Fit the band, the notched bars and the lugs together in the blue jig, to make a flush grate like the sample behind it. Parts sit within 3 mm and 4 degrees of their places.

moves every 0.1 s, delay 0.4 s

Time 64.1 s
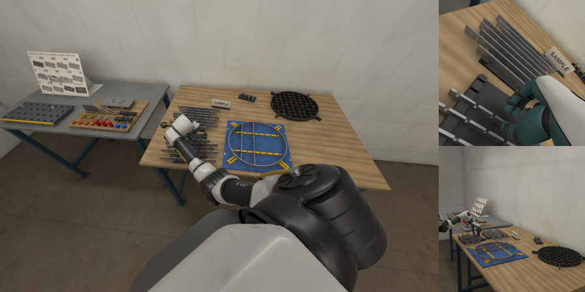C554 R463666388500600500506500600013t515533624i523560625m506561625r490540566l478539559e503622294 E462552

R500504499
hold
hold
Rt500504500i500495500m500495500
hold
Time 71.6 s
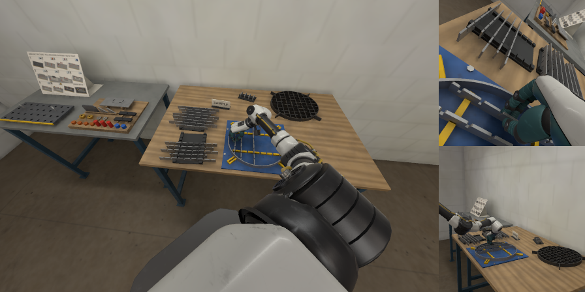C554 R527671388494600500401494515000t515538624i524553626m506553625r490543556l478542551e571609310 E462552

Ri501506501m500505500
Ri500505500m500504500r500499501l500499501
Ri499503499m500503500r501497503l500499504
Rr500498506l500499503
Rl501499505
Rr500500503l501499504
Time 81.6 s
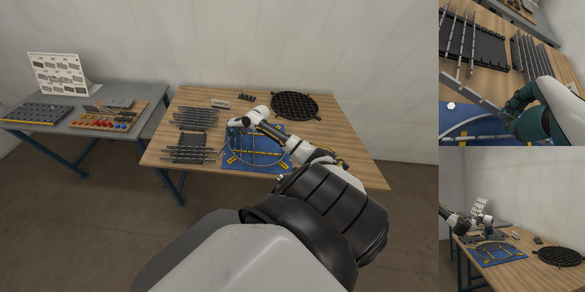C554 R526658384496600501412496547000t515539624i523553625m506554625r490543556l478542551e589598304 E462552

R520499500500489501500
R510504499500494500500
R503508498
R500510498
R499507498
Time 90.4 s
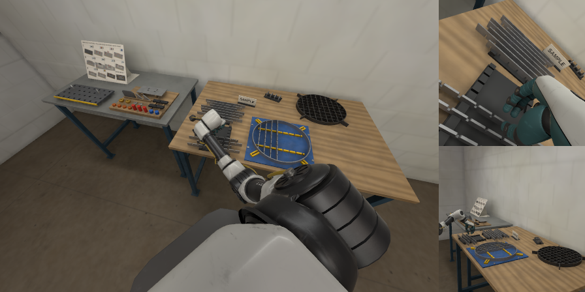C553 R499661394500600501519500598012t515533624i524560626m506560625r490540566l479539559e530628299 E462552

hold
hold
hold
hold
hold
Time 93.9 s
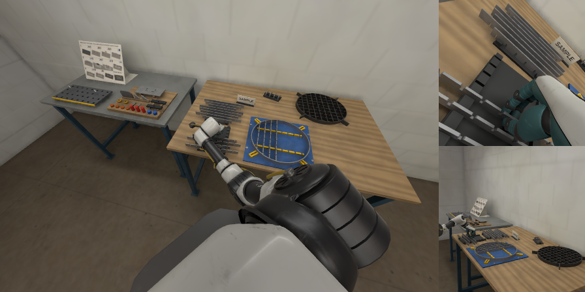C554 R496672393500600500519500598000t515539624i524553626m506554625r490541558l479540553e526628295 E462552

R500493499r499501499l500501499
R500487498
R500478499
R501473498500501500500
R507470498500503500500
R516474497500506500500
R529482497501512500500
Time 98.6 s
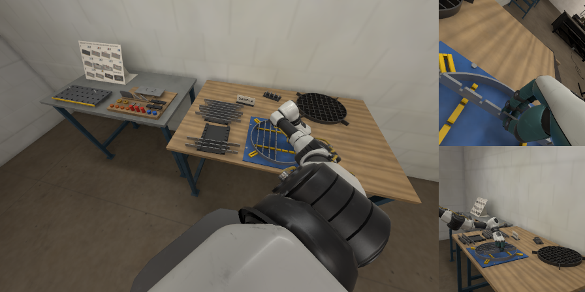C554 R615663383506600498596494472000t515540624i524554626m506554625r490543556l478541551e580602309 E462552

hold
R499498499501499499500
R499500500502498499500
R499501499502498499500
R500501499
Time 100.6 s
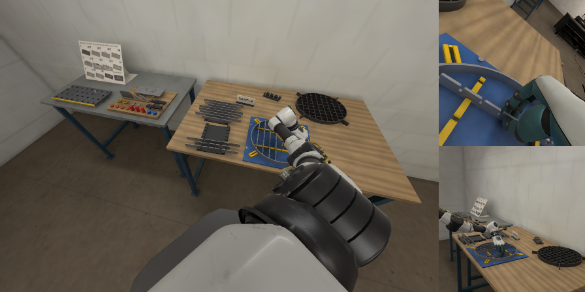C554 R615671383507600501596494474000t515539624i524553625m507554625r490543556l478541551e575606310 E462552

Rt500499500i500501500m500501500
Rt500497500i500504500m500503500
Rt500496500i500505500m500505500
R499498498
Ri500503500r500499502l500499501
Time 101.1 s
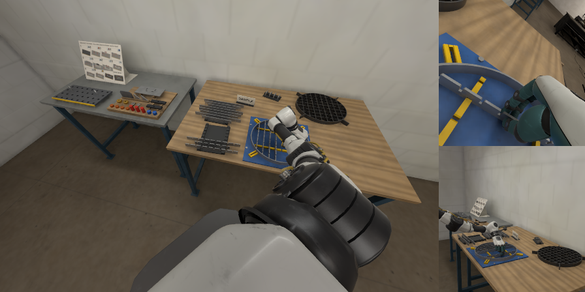C554 R616671383507600501596494474001t515538624i524554626m507554625r490543556l478541551e574606310 E462552

Rm500501500r500498506l501498505
Rm500501500r500499504l500499504
Rt500499500r500497504l501498504
Rr500498504l501499504
Rl501500504
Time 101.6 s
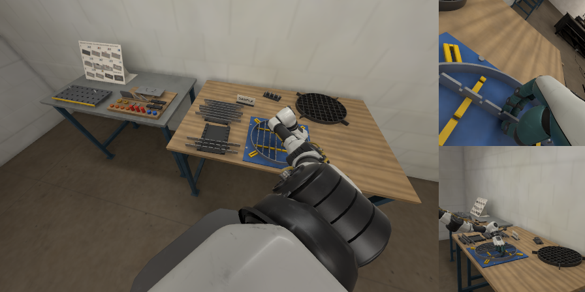C554 R615672383507600501596494474010t515534624i524560626m507559625r490541560l478540554e575606310 E462552

hold
Rr500500502
R499495498r500501501l500500501
R499490498r500501501
R499483498
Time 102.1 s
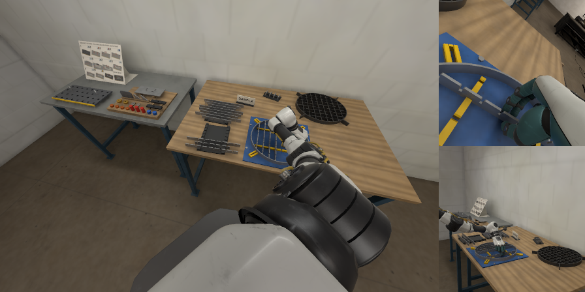C554 R615672383507600501596494474011t515533624i524560626m507560625r490539564l479539559e575606310 E462552

R498477498500499500500
R493475499500497500500
R484479499500494500500
R472486499500490501500
R460492499499485501500
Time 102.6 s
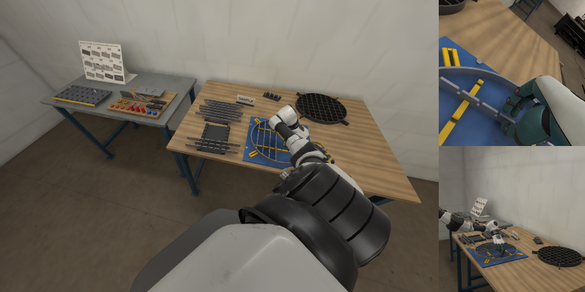C554 R615666383507600501597493475011t515533624i524560626m507560625r490540566l479539560e579604308 E462552

R451497499499482501500
R447499500499480501500
R447499500499480501500
R447499500499479501500
R447498501500479501500
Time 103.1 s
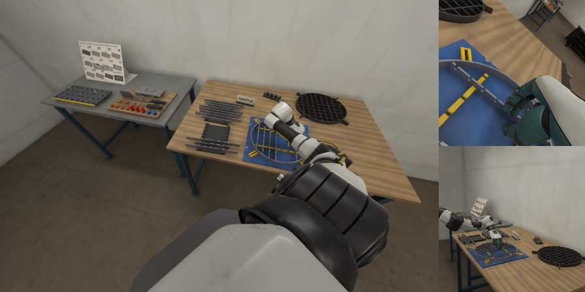C554 R600661383506600502600494494011t515533624i524560626m507560625r490540566l479539560e585603304 E462552

R446498501500479501500
R446498501499480500500
R446499500499480500500
R446499501499480501500
R446499500500479501500
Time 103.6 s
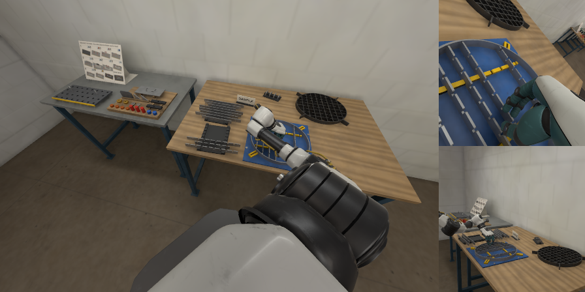C554 R574661384504600502595495530011t515533624i524560626m507560625r490540566l479539560e578613299 E462552

R447499501500479501500
R447499500500480501500
R447499501499480501500
R446499500499480501500
R447498501499480501500
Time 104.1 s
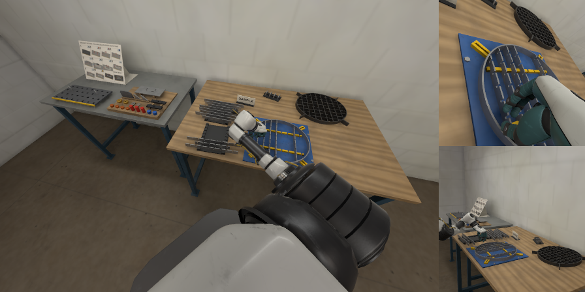C554 R546661385503600502577497564011t515533624i524560626m507560625r490540566l479539560e562624296 E462552

R447498500500480501500
R448499500500479501500
R447499500500479501500
R449499500500480501500
R453501500500482501500
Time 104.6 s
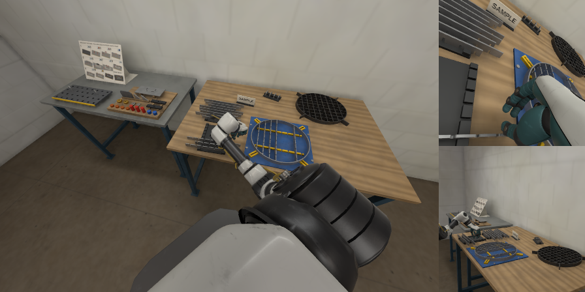C554 R522661385501600501554498584011t515533624i524560626m507560625r490540566l479539560e544630293 E462552

R462503500500486500500
R474505500500490500500
R486505499500494501500
R494503499
hold
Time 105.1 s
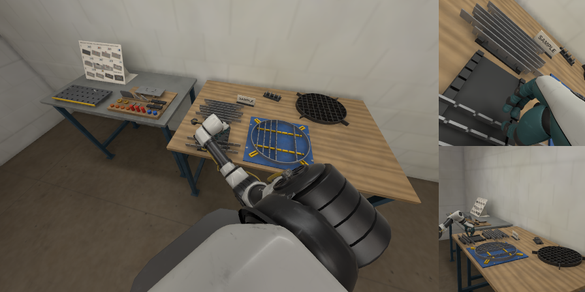C554 R497662386501600500523499597011t515533624i524560626m507560625r490540566l479539560e528631291 E462552

hold
R500498498
R500499498
R500502498
R500506498
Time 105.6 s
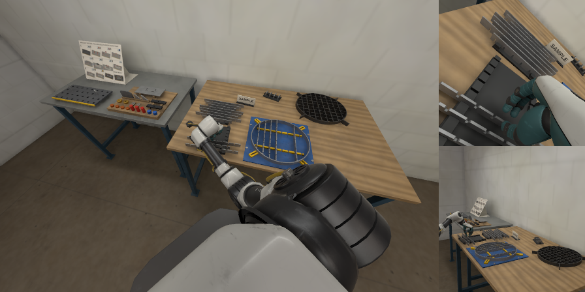C554 R494664386500600500519500598011t515533624i524560626m507560625r490540566l479539560e526631291 E462552

R500511498
R500514499
R500514499
R500510499
R500505499
hold
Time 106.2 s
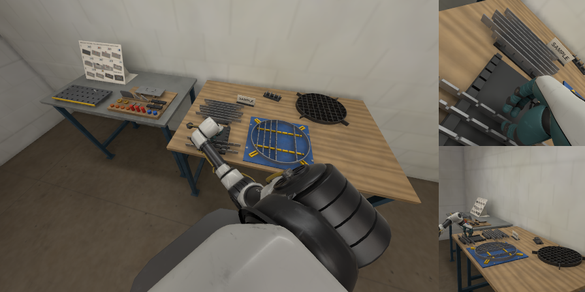C554 R495668386500600500519500598011t515533624i524560626m507560625r490540566l479539560e526631290 E462552

Ri499500500
Rt501499501
Rt500503501i500494500m499495501
Rt500504500m499495500
Rt500506500i500493500m500495500
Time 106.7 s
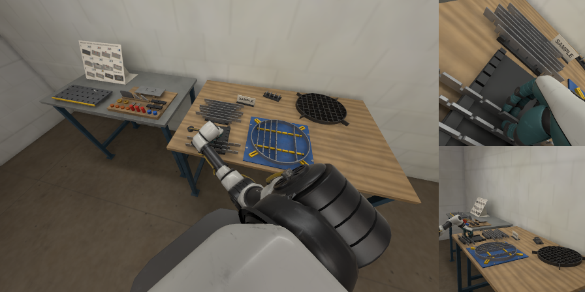C554 R495671386500600500519500598011t515534624i524560626m507560625r490540566l479539560e526631289 E462552

Rt500505500i500498500m500494500
Rt500502500i499497499m500499500
Rt501505498i499495498m500498498l500500499
Rt501511495i498492497m500495496r500500497l500500497
Rt502514494i498491496m499493496l501500497
Rr500500497
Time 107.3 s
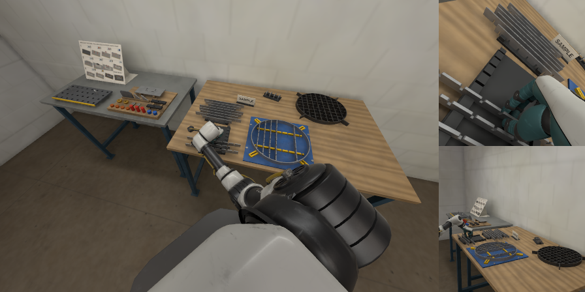C554 R495671386500600501519500598001t515538625i524555626m506555626r490540566l479539560e526631289 E462552

R499497498r500500497l501501498
R499492498m500494497l501500498
R499486498r500500497l500500498
R500477499500500500500t501512496r500500497l500500498
R501472499
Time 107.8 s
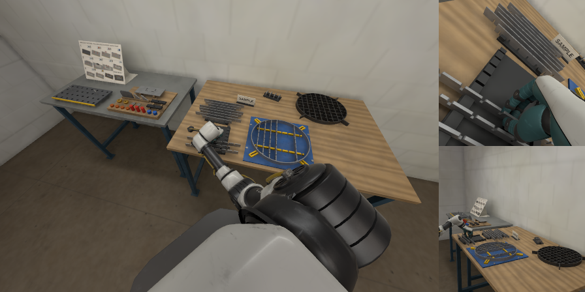C554 R495672386500600500519500598000t515540624i524554626m506554625r490540562l479539556e526631289 E462552

R507471499500503500500r500501498l500501498
R514474499500507499500
R525482500500512499500
R534490500501516499500t502513495i498493498r500501499l500501499
R540496499501518499500
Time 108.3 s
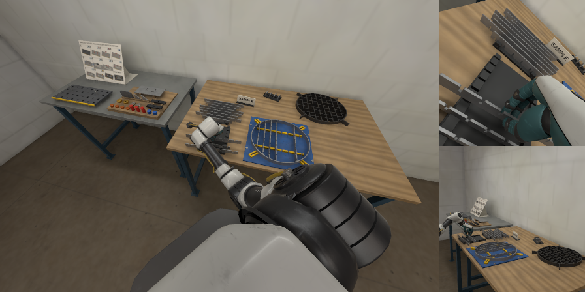C554 R496662385500600500521500598000t515539624i524553625m506554625r490540558l479540553e527631291 E462552

R543497499500519499500
R544497499500520500500r499501499
R544497500501521499500
R543498500501521499500
R543497500500520499500
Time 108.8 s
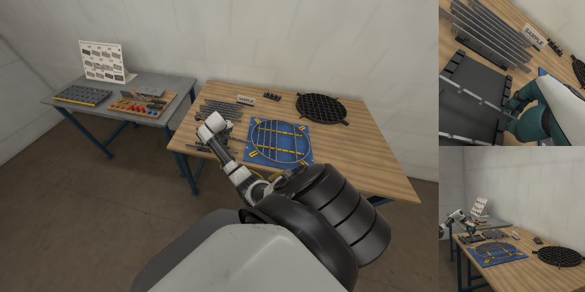C554 R512658386501600501545499589000t515540624i524553626m506554625r490542557l478541552e536630293 E462552

R544498499500520499500
R544498499500520499500
R544497500500521499500
R544497500500520499500
R543497500501520499500
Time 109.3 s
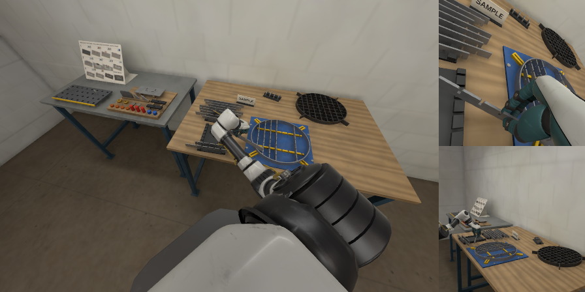C554 R536658386502600501576498565000t515540624i524553626m506554625r490542556l478541551e549627297 E462552

R543498499501520499500
R543497499500520499500
R544497499500520499500
R544497500500521499500
R544497500501521499500
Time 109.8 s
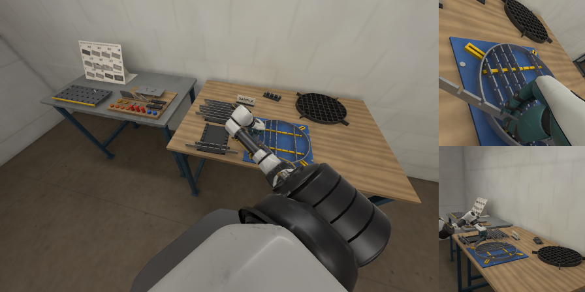C554 R556658387503600501592497538000t515540624i524553626m506554625r490542556l478541551e561621301 E462552

R543497500501520499500
R543497499500520499500
R542497499500520499500
R540497500500519499500
R533497500501515499500
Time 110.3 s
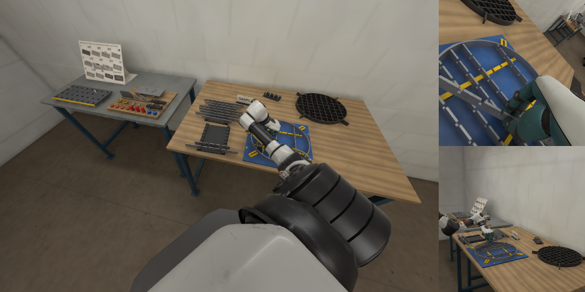C554 R578658387505600500600495504000t515540624i524553626m506554625r490542556l478541551e570613306 E462552

R524498499500511499500
R513501499500507499500
R505505499
R500509498
R499508498
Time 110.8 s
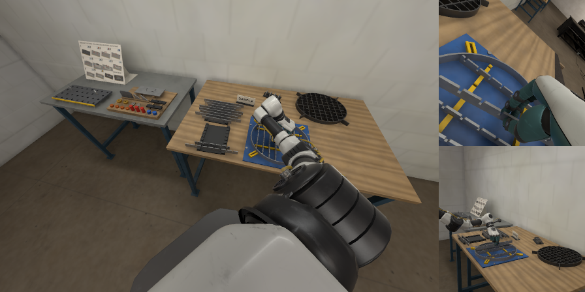C554 R596659387505600499597495475000t515540624i524553626m506554625r490542556l478541551e571607312 E462552

R499505498
hold
hold
hold
hold
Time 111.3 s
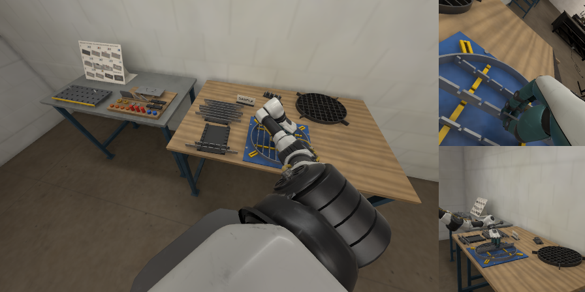C554 R598663387506600499596494473000t515540624i524553626m506554625r490542556l478541551e568608313 E462552

R500498499501501500500
R500499499501502500500
R500500499501502499500
R500500500501502499500
R500500500
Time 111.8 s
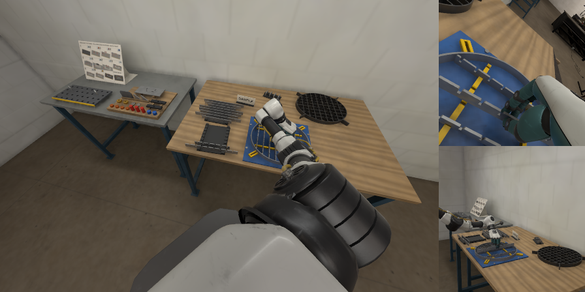C554 R598663387506600499596494472000t515540624i524553626m506554625r490542556l478541551e568608313 E462552

R499501499
R499502498
R499504498501500500500
R499505498
R499506498
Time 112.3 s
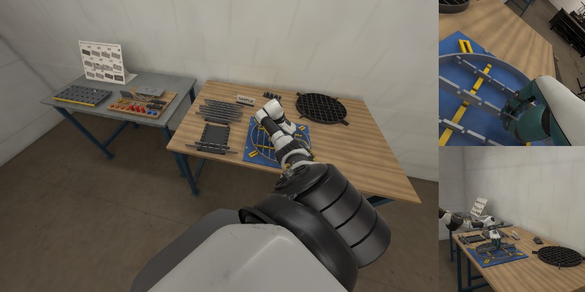C554 R598665388506600500595494470000t515540624i524553626m506554625r490542556l478541551e566608314 E462552

R500505498
R500505499
R499504498
R499504498t503513496r500501499l500500499
R499502498
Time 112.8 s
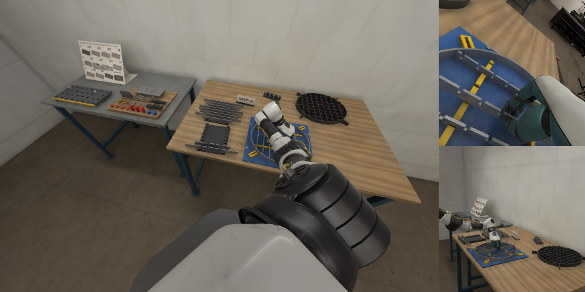C554 R598669388506600501595494470000t515540624i524553626m506554625r490542556l478541551e564609314 E462552

hold
hold
R500498498t502510497i499495498m499495498
Rt501503499i500498499m500498499
Rt500499500i500501500m500501500
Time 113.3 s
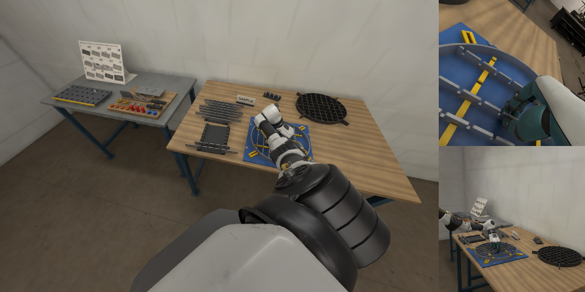C554 R598671388506600501595494469000t515540624i524553626m506554625r490543556l478542551e562609315 E462552

Rt500497500i500503500m500503500
Rt500495500i500505500m500505500
Rt500495500i499507500m500505500r500498504l501498502
Rt500497500i499505500m500503500l501498505
Ri500502500r500498507
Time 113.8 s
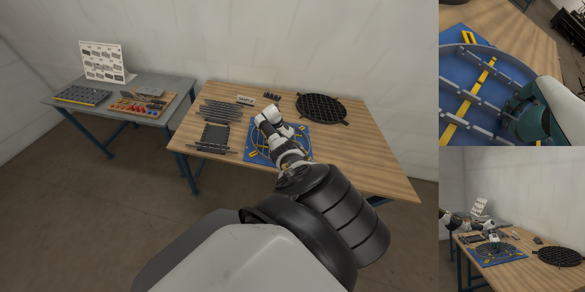C554 R598671388506600501595494469004t515537624i524555626m506557625r490543556l478542551e562609315 E462552

Rr500500504
Rr500500502l500501503
Rr500500502l500500503
Rr500500502l500500502
Rr500500502l500500502
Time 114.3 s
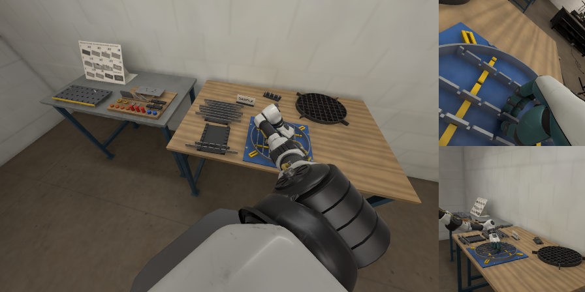C554 R598671388506600501595494469013t515533624i524561626m506560625r490541562l478539555e562609315 E462552

Rr500500502
R499495499l501500501
R499490499
R499483498l501499500
R498477497
R493476497500497500500
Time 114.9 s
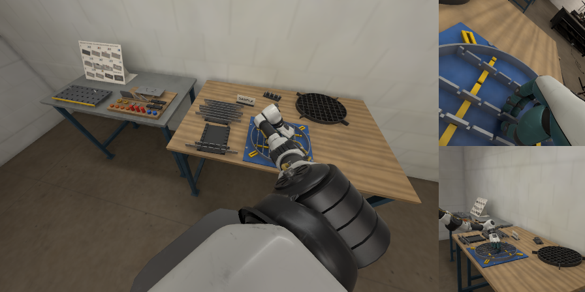C554 R598671388506600501595494469013t515533624i524561626m506560625r490541565l478540559e562609315 E462552

R486479497499493500500
R475486496499489501500
R465492496499484501500
R457497495499481501500
R454499495499480501500
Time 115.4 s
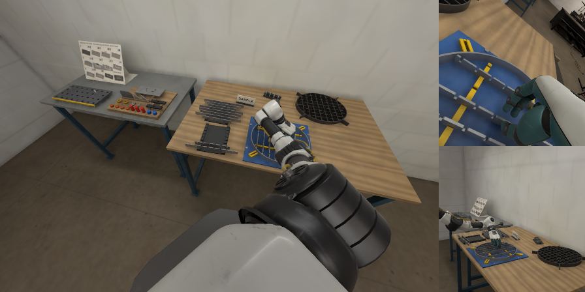C554 R596663388507600501596494472013t515533624i524561626m506560625r490541566l479539559e568608312 E462552

R454499495499479501500
R455499495500479500500
R455499495500479500500
R454499495499479501500
R454498496499479501500
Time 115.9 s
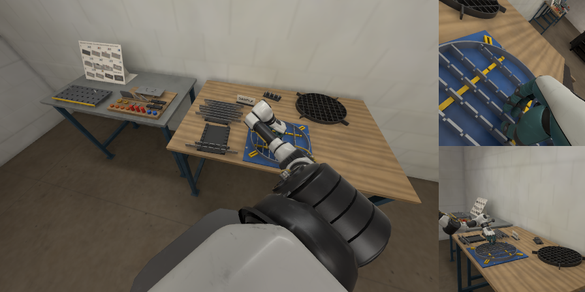C554 R578661386505600501600495501013t515533624i524561626m506560625r490541566l479539559e568615305 E462552

R454498496500479501500
R454498496500479501500
R454499495499479501500
R454499495499479501500
R454499495500479501500
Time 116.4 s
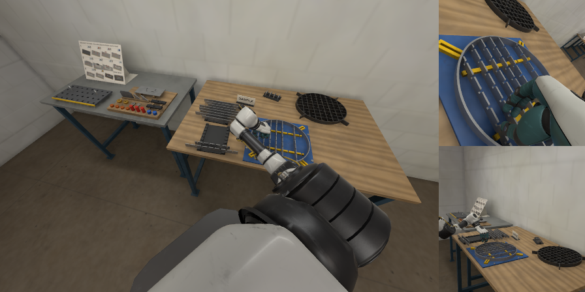C554 R556661384504600502593496537013t515533624i524561626m506561625r490541566l479539559e560623299 E462552

R454498496500479501500
R454499496500479501500
R454499496499480501500
R454499495499479501500
R454498495500479501500
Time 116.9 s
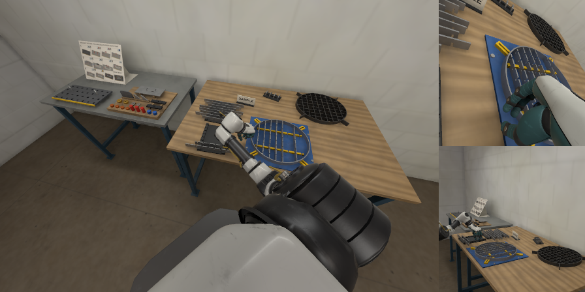C554 R533661382502600502574497568013t515533624i524561626m506560625r490541566l479539559e548629293 E462552

R454498495500479501500
R456499496500480501500
R459501496500481501500
R467504496500485500500
R476506497500489500500
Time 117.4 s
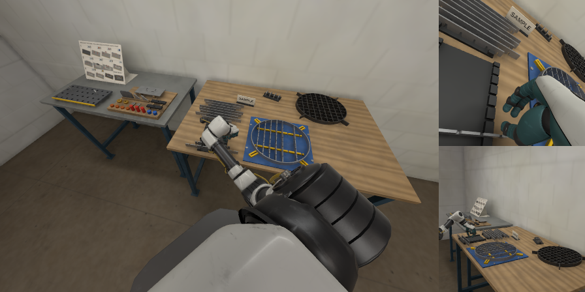C554 R510661380501600501545499589013t515533624i524561626m506560625r490541566l479539559e534632288 E462552

R487506498500494501500
R495502498
hold
R500498498500500500500
R500499499
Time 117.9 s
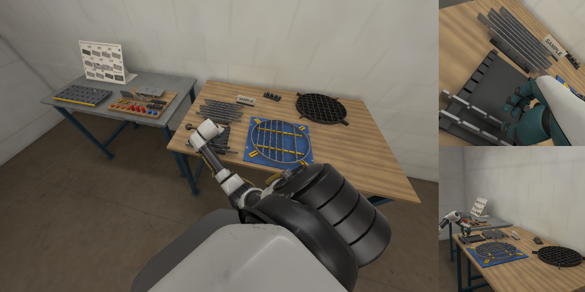C554 R494663379501600500520500598013t515533624i524561626m506560625r490541566l479539559e526633285 E462552

hold
R499499499
R499502499
R500506498
R500512498
R500514499
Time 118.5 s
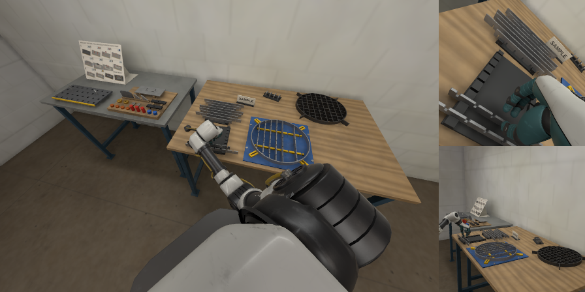C554 R493664379500600500519500598013t515533624i524561626m506561625r490541566l479539559e526633285 E462552

R499513499
R499510499
hold
R500501499
hold
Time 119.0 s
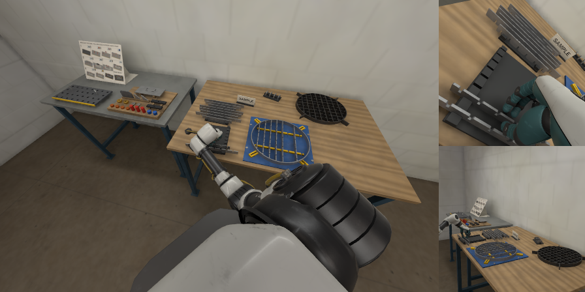C554 R493670379500600500519500598013t515533624i524561626m506561625r490541566l479539559e526633284 E462552

Rt500504500i500494499m500495500
hold
Rt500504500i499494500m500495500
Rt500504500i499496500m500495500
Rt500504500i500501500m500495500
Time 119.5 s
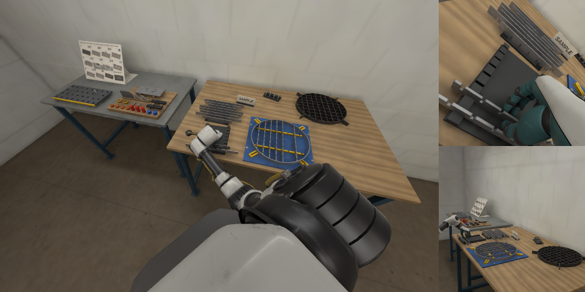C554 R493671379500600500519500598009t515535624i524559626m506559625r490541566l479539559e526633284 E462552

Rt500502499i500498499m500499499
Rt501507497i499495498m500497497r500500499l500500499
Rt501512495i498493498m499494496r500500497l500500497
Rt502513495i498493498l501500497
Rm499493497r500500497
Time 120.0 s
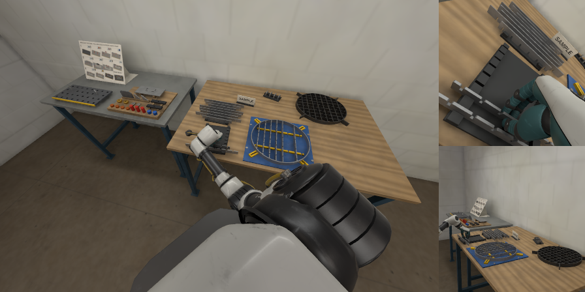C554 R493671379500600500519500598002t515538625i524555625m507555626r490541566l479539559e526633284 E462552

Rr500500497l501501497
Ri499493497
Rt501512496r500500497l500500498
Rr500501497l500500498
R499493498
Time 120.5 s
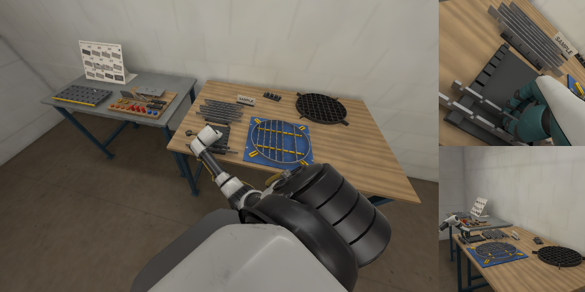C554 R493671379500600500519500598000t515540624i523554626m506554625r490540562l479539556e526633284 E462552

R499487498
R500478499r500501498l500501499
R502473499
R508471499500503500500
R518474499500507500500r499501499l500501499
R532483500500512499500
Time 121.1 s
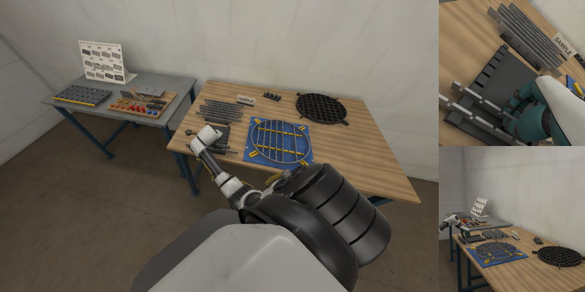C554 R493669379500600500519500598000t515540624i524554625m506554625r490541558l479540552e526633284 E462552

R544491499500516499500
R551496499500518499500
R554497499501519499500
R555497500501520499500
R556498500500521499500
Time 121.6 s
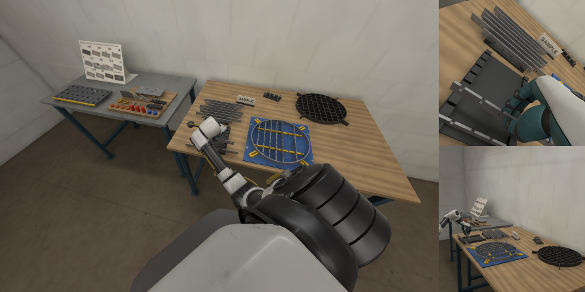C554 R503659379500600500531500595000t515540624i524554625m506554625r490543556l478542551e533633287 E462552

R555498500500521499500
R555498500500520499500
R555498500501520499500
R556497500501521499500
R555497499500521499500
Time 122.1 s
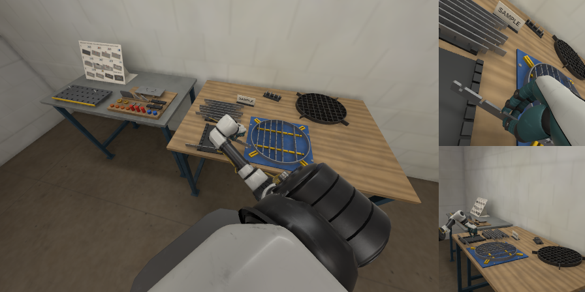C554 R532658379501600501564498577000t515540624i524554625m506554625r490543556l478542551e554629291 E462552

R555497499500520499500
R554498500500520499500
R555498500500520499500
R555497500500521499500
R555497500501521499500
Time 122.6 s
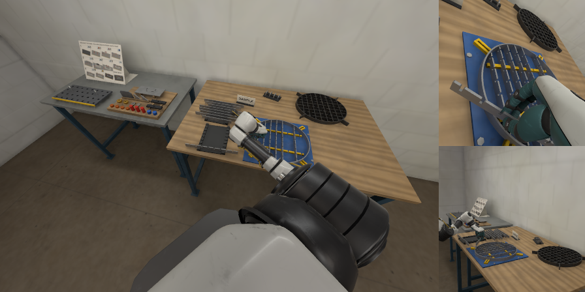C554 R560658380503600501586497551000t515540624i524554625m506554625r490543556l478542551e576617295 E462552

R555497501501520499500
R555497501500520499500
R555497500500520499500
R554497499500520499500
R553497499501520499500
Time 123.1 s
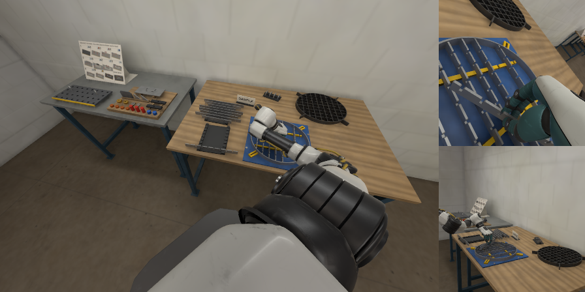C554 R585658380504600501598496521000t515540624i524554625m506554625r490543556l478542551e591600300 E462552

R551497500501519499500
R542497500500516498500
R530498499500511499500
R516503498500506499500
R506506498
